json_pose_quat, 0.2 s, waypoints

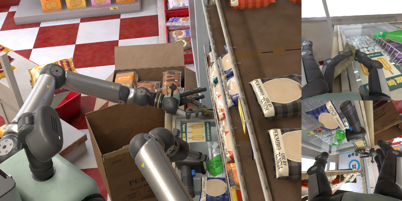R 414 -217 1007, 57 23 -79, -38 93 0, 122, tips 0 -71 145, 23 69 147, 0 69 147, -23 69 147. L 732 -10 872, 48 -86 -18, -88 -47 -8, 3, tips 0 15 147, 23 -94 136, 0 -5 143, -23 -99 132. Camera -379 -1018 2109, 52 60 -61, 69 -71 -11
{"right": {"position": [0.414, -0.217, 1.007], "rotation": [0.321, -0.184, 0.927, 0.061], "gripper": 0.122, "thumb": [0.000, -0.071, 0.145], "index": [0.023, 0.069, 0.147], "middle": [0.000, 0.069, 0.147], "ring": [-0.023, 0.069, 0.147]}, "left": {"position": [0.732, -0.010, 0.872], "rotation": [0.303, 0.646, -0.416, 0.563], "gripper": 0.003, "thumb": [0.000, 0.015, 0.147], "index": [0.023, -0.094, 0.136], "middle": [0.000, -0.005, 0.143], "ring": [-0.023, -0.099, 0.132]}}

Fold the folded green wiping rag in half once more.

{"right": {"position": [0.413, -0.217, 1.007]}, "left": {"position": [0.725, -0.023, 0.871], "rotation": [0.282, 0.657, -0.404, 0.571], "gripper": 0.000, "thumb": [0.000, 0.009, 0.145], "index": [0.023, -0.093, 0.136], "middle": [0.000, 0.001, 0.140], "ring": [-0.023, -0.100, 0.131]}}
